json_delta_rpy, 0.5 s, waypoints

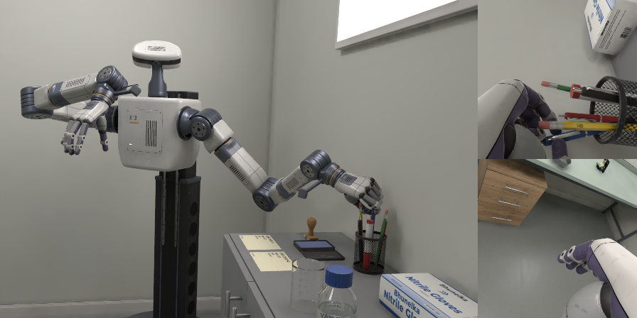R 511 101 288, 0 0 -100, 100 0 0, 96, tips 15 -12 123, 21 106 124, 4 106 125, -13 107 122, -28 104 102. L 228 850 145, -27 65 -71, -72 -63 -30, 0, tips 18 -33 106, 19 -54 109, 7 -43 71, -10 -40 63, -21 -40 57. Camera 1452 974 419, -91 -40 -12, -41 91 4

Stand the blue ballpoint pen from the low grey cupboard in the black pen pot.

{"right": {"position": {"x": -0.3, "y": 0.1, "z": 0.1}}, "left": {"position": {"x": -0.4, "y": -2.0, "z": -11.8}, "rotation": {"roll": -0.9, "pitch": -1.0, "yaw": 3.7}, "thumb": {"thumb_x": -0.3, "thumb_y": -1.3, "thumb_z": 0.0}, "index": {"index_x": 0.1, "index_y": 2.0, "index_z": -1.0}, "middle": {"middle_x": -0.1, "middle_y": -0.3, "middle_z": -0.5}, "ring": {"ring_x": -0.1, "ring_y": 0.0, "ring_z": 0.2}, "little": {"little_x": -0.4, "little_y": 0.0, "little_z": -0.9}}}
